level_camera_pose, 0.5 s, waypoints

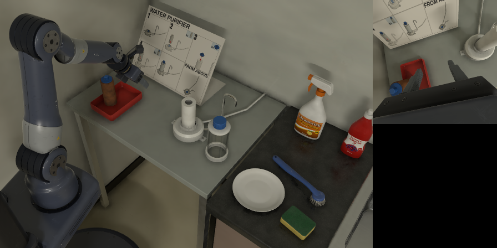R -178 920 1112, 32 86 40, 77 1 -63, 67. Camera 1109, 0 72 69, 100 -1 0
R456730528532586540577501437067

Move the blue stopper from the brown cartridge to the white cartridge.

R421732546520583551593501463045
